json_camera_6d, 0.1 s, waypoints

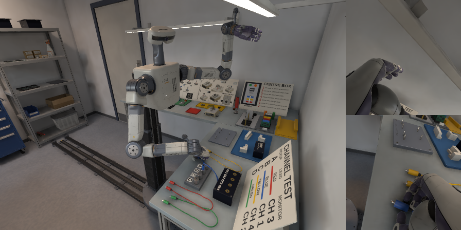R 167 282 1068, -12 75 65, 83 -28 48, 12, tips 17 28 106, 17 66 108, 7 43 74, -10 40 66, -22 39 59. L 419 -461 906, -26 55 -79, -96 -21 17, 96, tips 15 12 123, 21 -106 124, 4 -106 125, -13 -107 122, -28 -104 102. Base. Camera 722, -6 -90 -43
{"right": {"position": [0.167, 0.282, 1.068], "rotation": [-0.540, -0.597, 0.593, 0.833, -0.281, 0.477], "gripper": 0.012, "thumb": [0.017, 0.028, 0.106], "index": [0.017, 0.066, 0.108], "middle": [0.007, 0.043, 0.074], "ring": [-0.010, 0.040, 0.066], "little": [-0.022, 0.039, 0.059]}, "left": {"position": [0.419, -0.461, 0.906], "rotation": [0.068, -0.809, -0.583, -0.963, -0.207, 0.174], "gripper": 0.096, "thumb": [0.015, 0.012, 0.123], "index": [0.021, -0.106, 0.124], "middle": [0.004, -0.106, 0.125], "ring": [-0.013, -0.107, 0.122], "little": [-0.028, -0.104, 0.102]}, "base": [0.000, 0.000, 0.000]}

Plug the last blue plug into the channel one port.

{"right": {"position": [0.167, 0.284, 1.069], "rotation": [-0.547, -0.593, 0.591, 0.829, -0.284, 0.482], "gripper": 0.012, "thumb": [0.017, 0.028, 0.106], "index": [0.017, 0.065, 0.108], "middle": [0.007, 0.044, 0.073], "ring": [-0.010, 0.041, 0.065], "little": [-0.021, 0.039, 0.058]}, "left": {"position": [0.419, -0.460, 0.906], "rotation": [0.068, -0.809, -0.583, -0.963, -0.207, 0.174], "gripper": 0.096, "thumb": [0.015, 0.012, 0.123], "index": [0.021, -0.106, 0.124], "middle": [0.004, -0.106, 0.125], "ring": [-0.013, -0.107, 0.122], "little": [-0.028, -0.104, 0.102]}, "base": [0.000, 0.000, 0.000]}
